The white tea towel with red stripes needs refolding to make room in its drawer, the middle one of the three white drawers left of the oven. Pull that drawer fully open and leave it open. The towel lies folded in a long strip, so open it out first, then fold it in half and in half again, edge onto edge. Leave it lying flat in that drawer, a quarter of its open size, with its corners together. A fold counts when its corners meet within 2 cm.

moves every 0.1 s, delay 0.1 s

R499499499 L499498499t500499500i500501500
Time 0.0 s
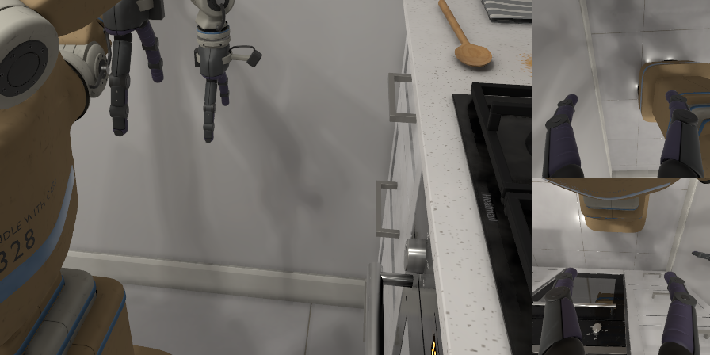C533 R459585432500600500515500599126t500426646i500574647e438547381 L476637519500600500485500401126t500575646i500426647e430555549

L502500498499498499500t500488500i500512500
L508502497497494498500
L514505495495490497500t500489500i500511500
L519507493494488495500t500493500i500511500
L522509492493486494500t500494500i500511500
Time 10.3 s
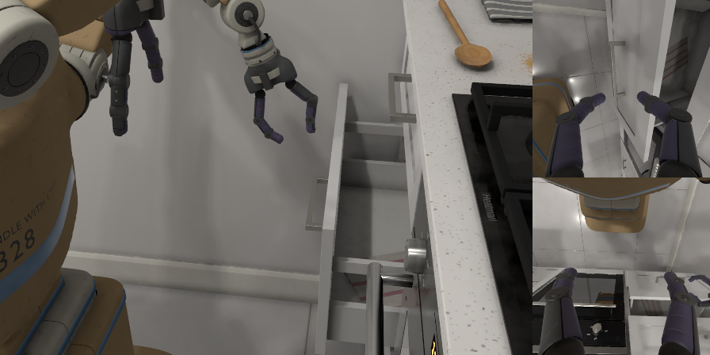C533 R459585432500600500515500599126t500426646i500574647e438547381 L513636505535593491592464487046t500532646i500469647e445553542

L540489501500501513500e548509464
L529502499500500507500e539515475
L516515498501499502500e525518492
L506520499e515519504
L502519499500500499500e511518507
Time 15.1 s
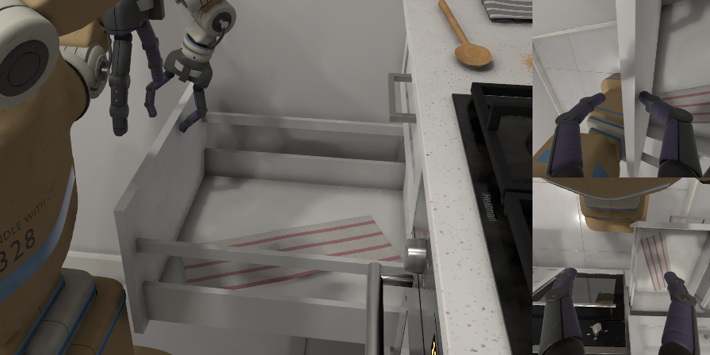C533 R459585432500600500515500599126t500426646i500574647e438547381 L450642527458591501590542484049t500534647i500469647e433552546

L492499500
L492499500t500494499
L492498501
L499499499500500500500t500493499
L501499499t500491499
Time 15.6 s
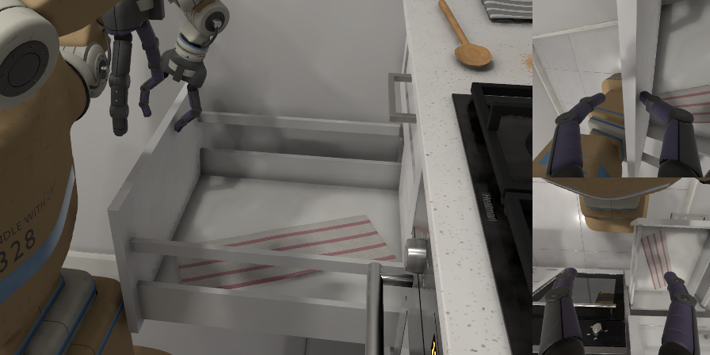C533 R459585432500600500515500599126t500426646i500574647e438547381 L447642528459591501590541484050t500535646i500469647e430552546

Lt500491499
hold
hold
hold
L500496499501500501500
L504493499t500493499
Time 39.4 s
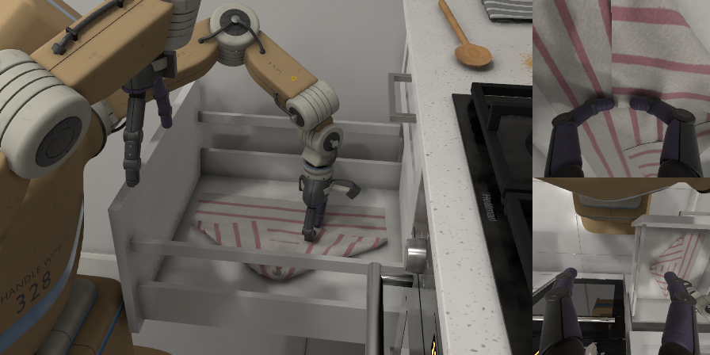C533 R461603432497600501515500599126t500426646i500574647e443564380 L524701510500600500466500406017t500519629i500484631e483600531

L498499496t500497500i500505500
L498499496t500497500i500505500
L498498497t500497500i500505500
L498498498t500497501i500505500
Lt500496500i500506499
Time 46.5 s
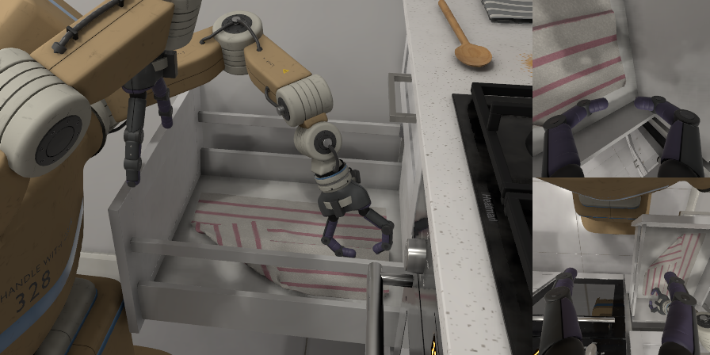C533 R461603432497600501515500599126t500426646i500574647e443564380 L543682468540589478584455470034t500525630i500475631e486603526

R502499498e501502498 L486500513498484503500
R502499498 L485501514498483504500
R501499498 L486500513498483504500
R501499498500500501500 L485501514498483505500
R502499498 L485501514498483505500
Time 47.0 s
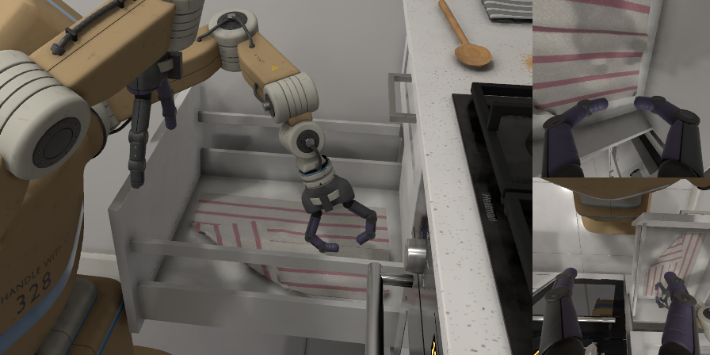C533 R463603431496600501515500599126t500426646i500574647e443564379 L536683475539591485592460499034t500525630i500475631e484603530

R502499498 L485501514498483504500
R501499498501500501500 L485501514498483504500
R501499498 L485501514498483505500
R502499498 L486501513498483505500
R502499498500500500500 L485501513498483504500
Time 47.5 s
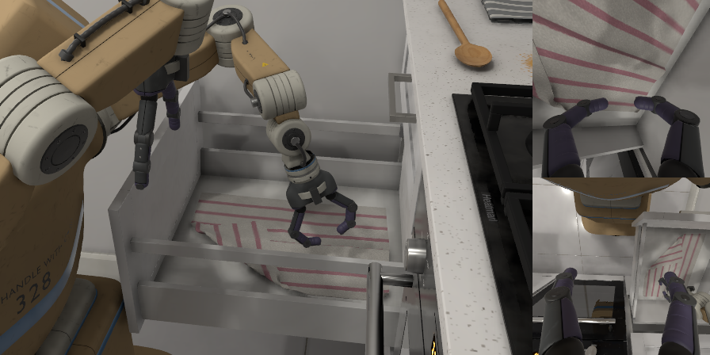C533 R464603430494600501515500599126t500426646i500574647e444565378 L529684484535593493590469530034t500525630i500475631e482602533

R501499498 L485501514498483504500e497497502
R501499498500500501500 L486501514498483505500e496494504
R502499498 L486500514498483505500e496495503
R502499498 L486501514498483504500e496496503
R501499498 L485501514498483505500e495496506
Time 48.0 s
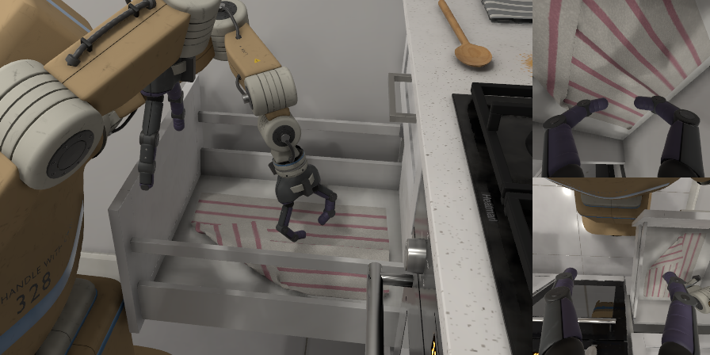C533 R466603430492600501515500599126t500426646i500574647e446566378 L521686492528596499578477559034t500525630i500475631e479600536

R501498498500500500500 L485500514498483505500
R502499498500500501500 L485501514498483504500
R502500498 L485501514498483504500e494496505
R501499498 L486501514498483504500
R501499497 L486501514498483505500
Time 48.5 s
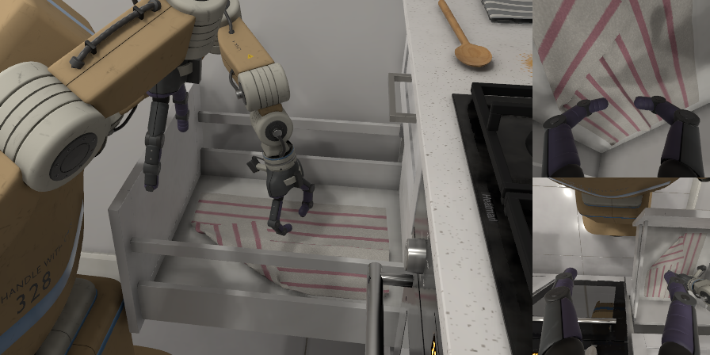C533 R467603429491600501515500599126t500426646i500574647e446566378 L513687500521598503556486581034t500525630i500475631e475598540

R502499498500500501500 L485501514498483505500
R502499498 L486501514498484504500e493498506
R501499498 L486501514498483504500e492497507
R501499498501500500500 L485500515498483505500e491498508
R502499498501500501500 L485501515498483505500e491499508
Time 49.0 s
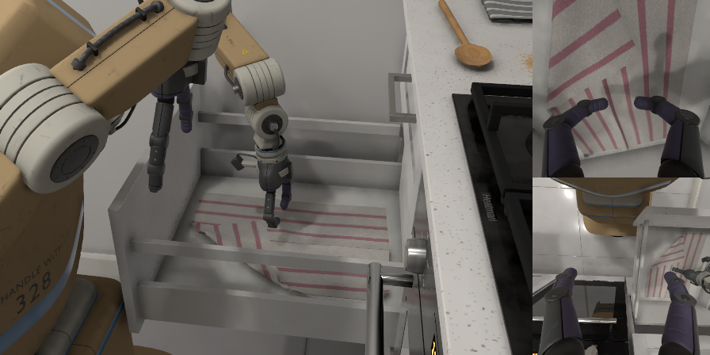C533 R468603429490600501515500599126t500426646i500574647e447567378 L505689508511599504528493596034t500525630i500475631e471597545

R502499498 L486503514498483504500e491503510
R501499498 L486506513498483504500e492506510
R501499498500500500500 L486512514498484504500e493511510
R502499497500500501500 L487516513498486504500
R502499498 L490515509498489503500
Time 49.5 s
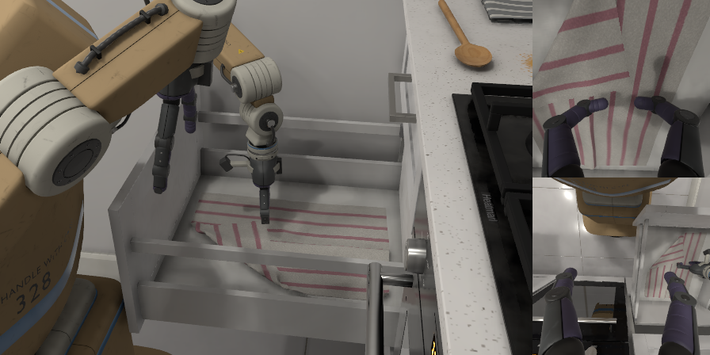C533 R470603428489599502515500599126t500426646i500574647e448567377 L498693515503600501498499600034t500525630i500475631e465599550

R501499498 L494510505499493502500
L497504503
L498500501501499500500
hold
R499499499
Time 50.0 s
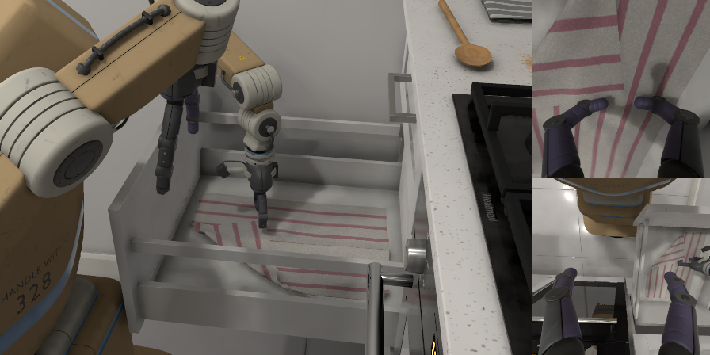C533 R471603428488599502515500599126t500426646i500574647e448567377 L496698518500600500489500599034t500525630i500475631e463603553

L500499499
L500505499
L500510499
L500507500
L500502500
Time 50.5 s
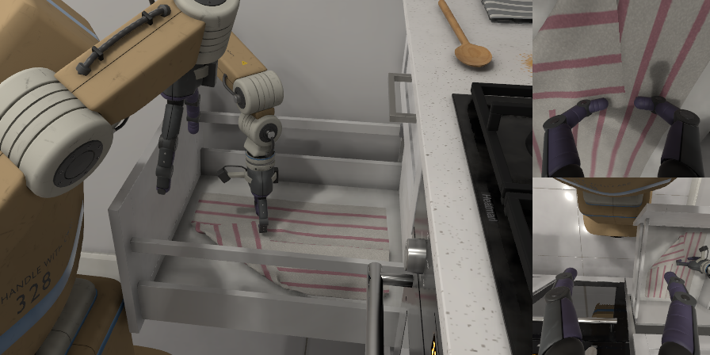C533 R471603428488599502515500599126t500426646i500574647e448568377 L496701518500600501489499599034t500525630i500475631e465604552

hold
hold
L500498498t500495500i500505500
L500498497
L499499496
L499499496t500497500i500505501
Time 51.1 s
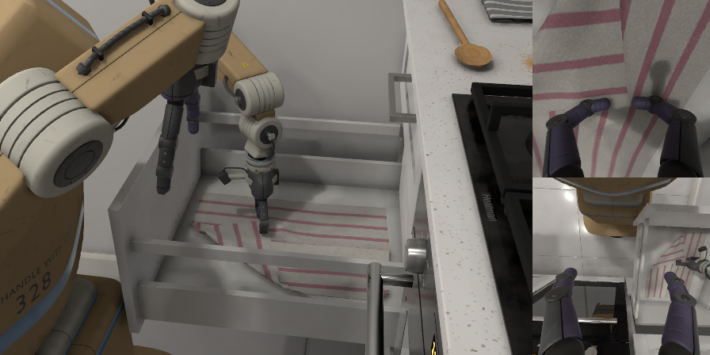C533 R471603428488599502515500599126t500426646i500574647e448568377 L496701517500600500489500599026t500521630i500479630e465604551

L499498497i500504501
L500498497t500498500i500504501
L500499496t500497500i500505500
L499499496t500496500i500505500
L499498496t500496500i500505500
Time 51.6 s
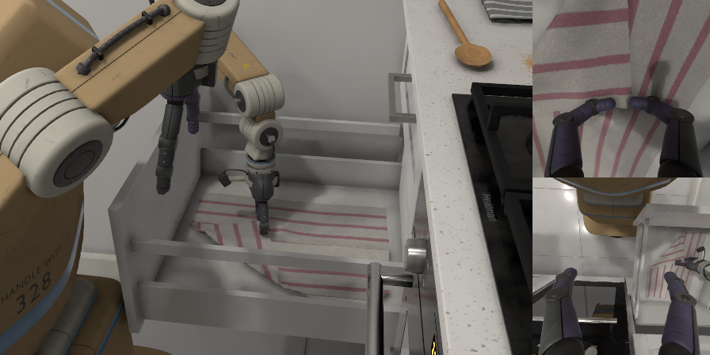C533 R471603428488599502515500599126t500426646i500574647e448568377 L496701515500600500489500599015t500518630i500486630e467603550

L500498497t500496499i500505500
L500499497t500496499i500505500
L499499496t500496500i500505500
Lt500496500i500505500
Lt500500499i500501500
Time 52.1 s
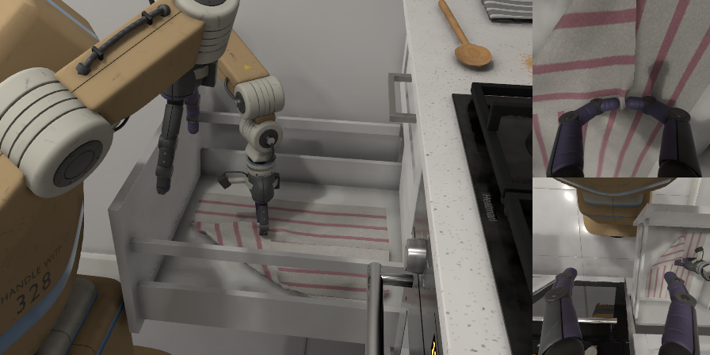C533 R471603428488599502515500599126t500426646i500574647e448568377 L496701513500600501489499599006t500514631i500491631e468603549

Lt500497498i500504498
Lt500494497i500508496
Lt500493496i500509495
hold
hold
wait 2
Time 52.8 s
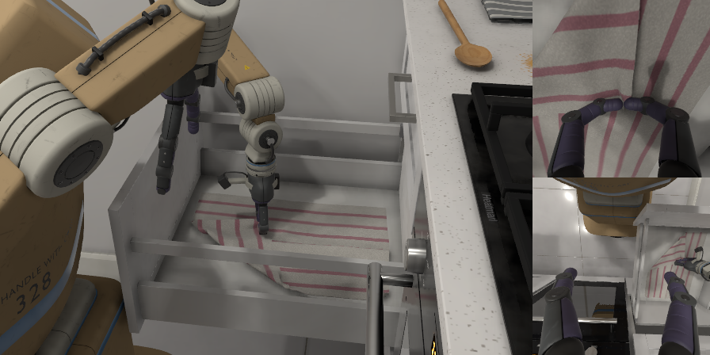C533 R471603428488599502515500599126t500426646i500574647e448568377 L496701513500600500489500599000t500511629i500495628e468603549

hold
Lt500495498i500506498
L500496499
L499490499500502500500
L497483497500505500500
L494475495500509500500i500507497
L493471493500512500500
L492473493500515501500
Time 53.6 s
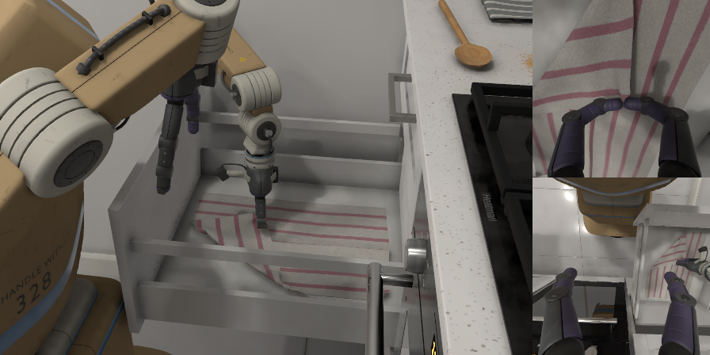C533 R471603428488599502515500599126t500426646i500574647e448568377 L495695512500600500496500600000t500511630i500495629e466600550

L491477492500517501500t500494497e497483495
L491481491500517502500e500485493
L490483490500518503500
L490485489500518503500
L489486489500517503500
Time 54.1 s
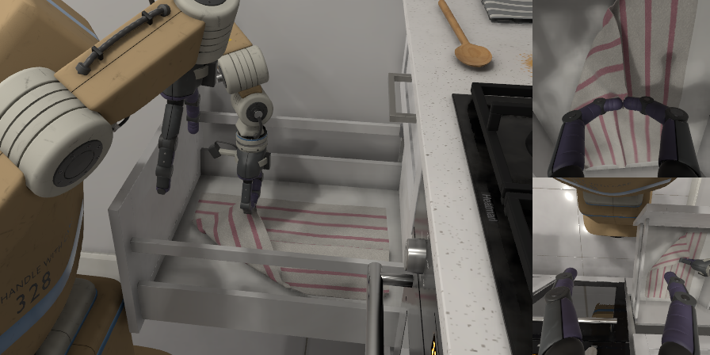C533 R471603428488599502515500599126t500426646i500574647e448567377 L491684508498600500527500596000t500511630i500495629e464592548

L488487488500516504500
L487488487499516505500
L486489485499517505500
L485491485499516505500
L484492483498516506500
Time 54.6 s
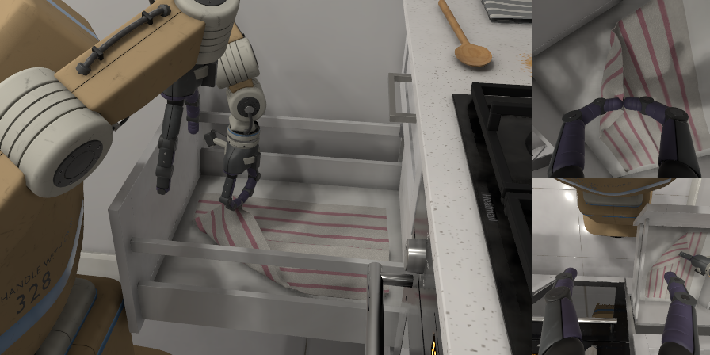C533 R471603428488599502515500599126t500426646i500574647e448567377 L484678501491600501555504583000t500511630i500495629e466586543

L483494482497516507500
L482497482497516507500
L482499482496516506500e511504490
L483501483496515506500e512507492
L483504483496515506500
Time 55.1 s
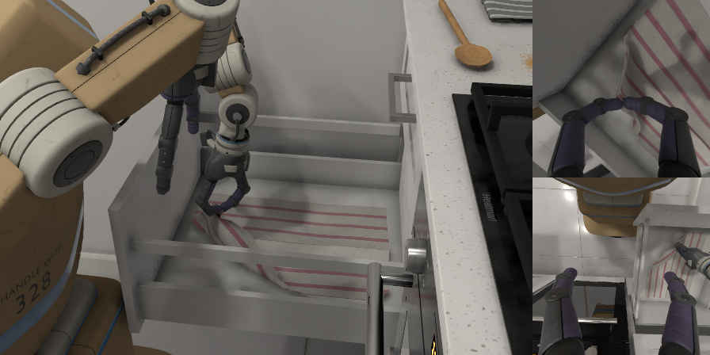C533 R471603428488599502515500599126t500426646i500574647e448567377 L475676492480598501577515562000t500511630i500495629e470584537

L483506482495516506500
L484508483494515506500
L485510485494515505500
L486512486494515505500
L486514486494516505500e516515487
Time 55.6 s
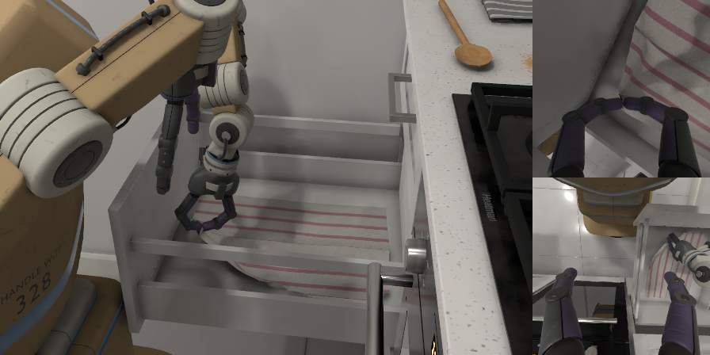C533 R471603428488599502515500599126t500426646i500574647e448568377 L467680483470595500589528536000t500511630i500495629e476586531

L488514488494514504500e515519490
L491512491495511503500e511516491
L494507494497507502500e507510493
L497503496
L499499498499501499500
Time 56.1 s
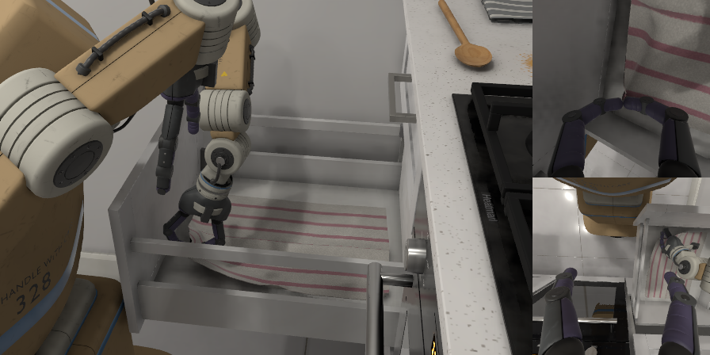C533 R471603428488599502515500599126t500426646i500574647e448568377 L461687478463593499592537512000t500511630i500495629e483593525

hold
L499498500500500500500
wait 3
Lt500499498i500501498
Lt500508501i500489501
Lt500514501i500481501
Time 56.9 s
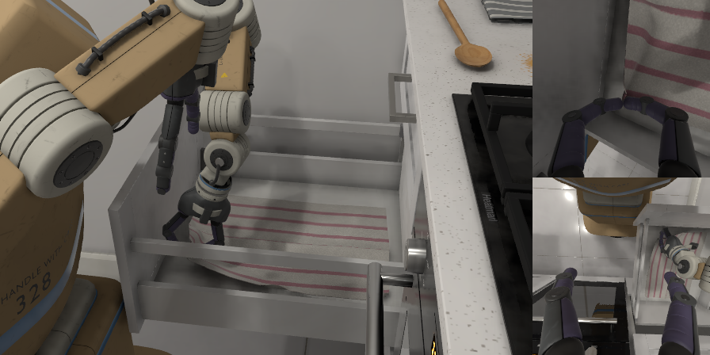C533 R471603428488599502515500599126t500426646i500574647e448568377 L461687477463593499592537511000t500511630i500495629e483593525

Lt500514502i500481502
hold
hold
Lt500501500i500498500
Lt500500499
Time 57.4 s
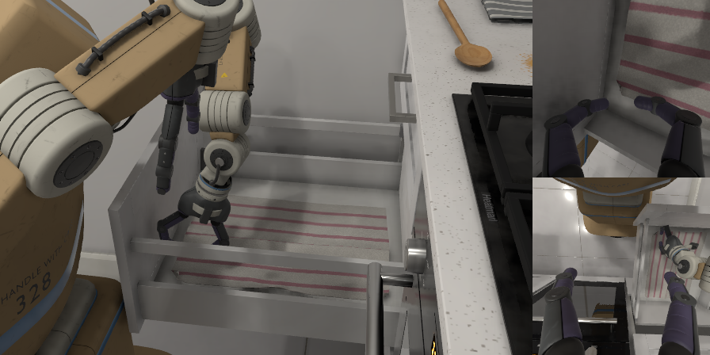C533 R471603428488599502515500599126t500426646i500574647e448568377 L461687477463593499592537511034t500526632i500475631e483593525

hold
Lt500499499
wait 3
L499497500
L501491501500499500500
L503484503501498499500
L508479510502494498500
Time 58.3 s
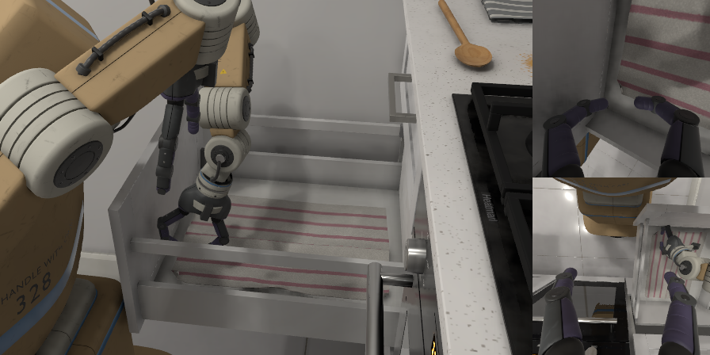C533 R471603428488599502515500599126t500426646i500574647e448568377 L462685478463593499592537512034t500525630i500475631e482592526

L514480517502489497500
L520489523503485497500
L522500526504484496500
L523504527504483496500
L524505527504482495500
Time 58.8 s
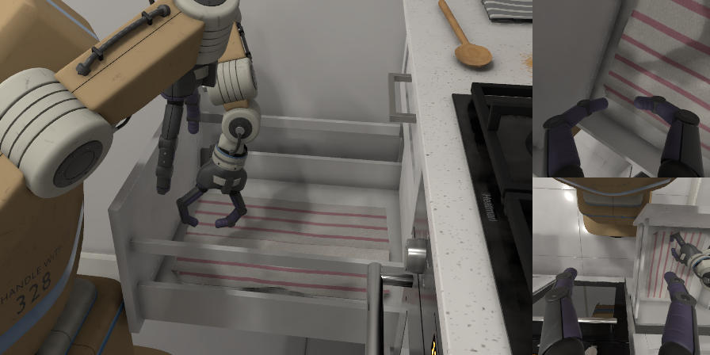C533 R471603428488599502515500599126t500426646i500574647e448568377 L471680489469595495588530535034t500525630i500475631e473589537

L524505527504483495500e491511516
L524505527504483495500
L524505528505483495500e492503510
L523505527505483495500e494500505
L524505527504482495500
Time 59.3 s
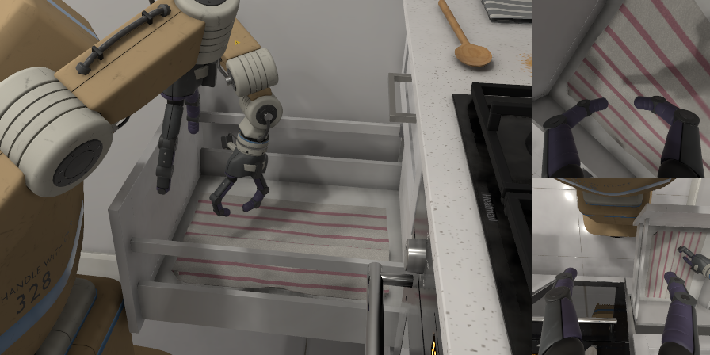C533 R471603428488599502515500599126t500426646i500574647e448567377 L485684504479597493574521564034t500525630i500475631e467593546

L524505527504482495500
L524505527504483495500
L524505527504483495500
L523505527505483495500
L524505527505482495500
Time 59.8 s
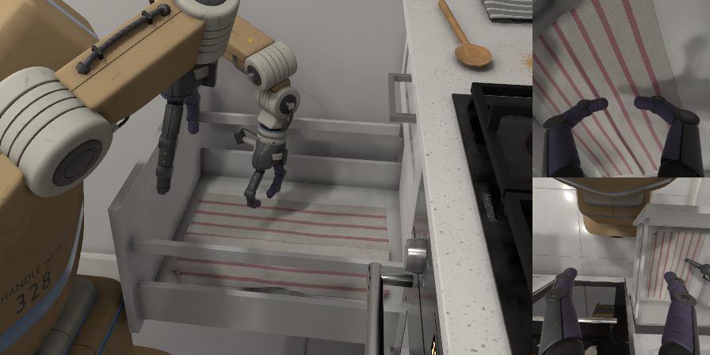C533 R471603428488599502515500599126t500426646i500574647e448567377 L499688519489599494550511586034t500525630i500475631e464596550

L524505527504482495500
L524507526504483495500
L520513522504485495500
L516517518503487496500
L510515512502492497500
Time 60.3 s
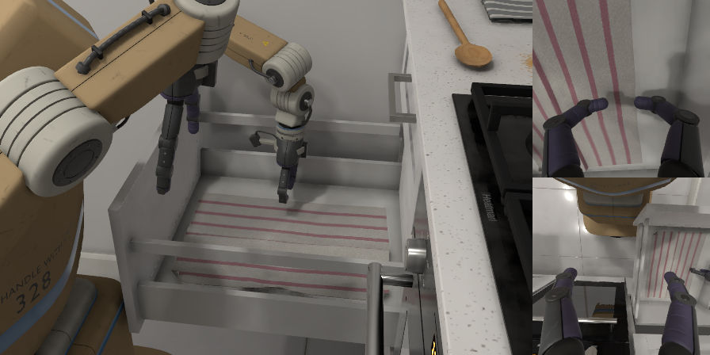C533 R471603428488599502515500599126t500426646i500574647e448567377 L511694533498600498522502598034t500525630i500475631e466599550

L506511506502495498500
L502505502
hold
hold
hold
L499505500
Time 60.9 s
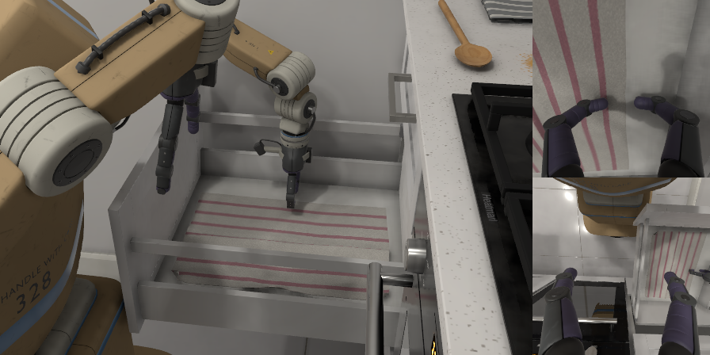C533 R471603428488599502515500599126t500426646i500574647e448567377 L514698536500600500515500599034t500525630i500475631e468602549

L499510500
L499507500
L499501500
hold
hold
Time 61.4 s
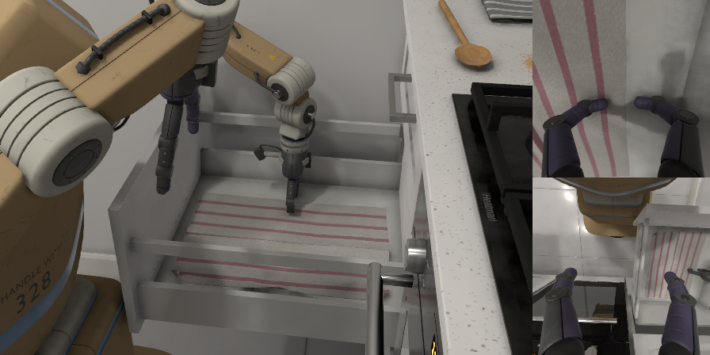C533 R471603428488599502515500599126t500426646i500574647e448567377 L514701536500600500515500599033t500525630i500475630e468603549

hold
hold
L499500500
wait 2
L499499498t500496500i500504501
L499499497
L499499496t500496500i500504501
L498499496t500497500i500504501
L498499496i500504501
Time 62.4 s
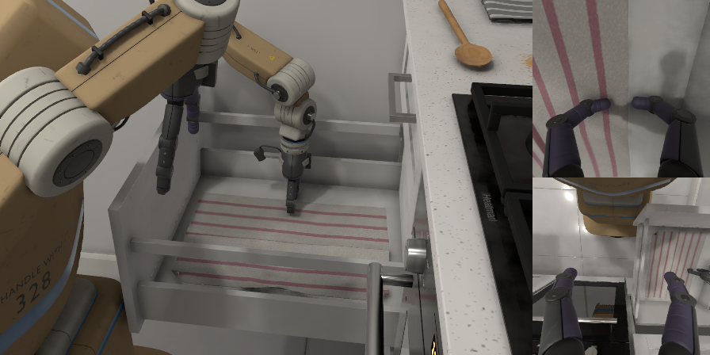C533 R471603428488599502515500599126t500426646i500574647e448567377 L514701535500600500515500599026t500522630i500479630e469603549

L499499496t500498500i500504501
L499499496t500497500i500504501
L499499496t500497500i500504501
L499499496t500496500i500504501
L499499496t500496500i500504501
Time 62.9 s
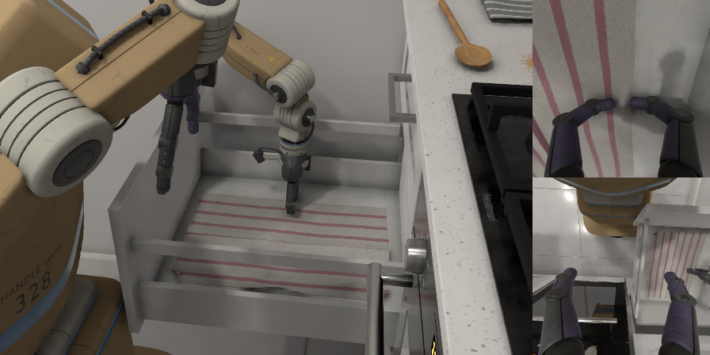C533 R471603428488599502515500599126t500426646i500574647e448567377 L513702533500600500515500599016t500518630i500485630e469603548

L499499496t500496500i500504501
L499499496t500496500i500504501
L499499497t500496500i500504501
Li500504501
Lt500496500i500504500
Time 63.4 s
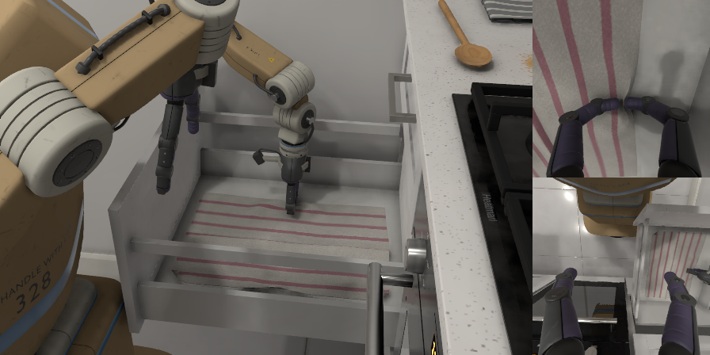C533 R471603428488599502515500599126t500426646i500574647e448567377 L513702532500600500515500599004t500512630i500492630e469603548

L499499499t500496500i500504500
Lt500495500i500505500
Lt500499499i500501499
L499498499t500497498i500505498
L498493497t500495496i500508495
L498485495t500494496i500509495
L498476493e497494501
